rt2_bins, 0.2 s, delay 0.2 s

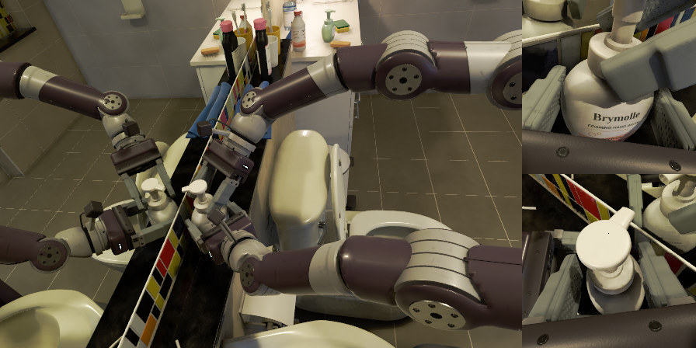R 745 -107 107, 50 63 -59, 79 -62 0, 57. L 744 -105 59, 68 -69 -23, -71 -70 -1, 82. Camera 484 321 616, 21 -69 -69, -98 -17 -13

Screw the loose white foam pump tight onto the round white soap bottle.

0 130 128 129 127 128 117 155 128 128 128 128 128 128 110
